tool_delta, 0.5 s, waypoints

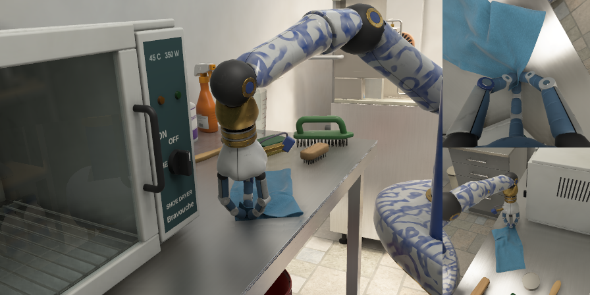R 25 353 742, 5 98 21, -21 22 -95, 4, tips 0 -8 146, 9 6 147, -9 6 147. Camera 374, -2 30 96, 100 7 0

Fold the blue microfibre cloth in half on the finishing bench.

R500500500500500500516t500494500i509504499m492504499
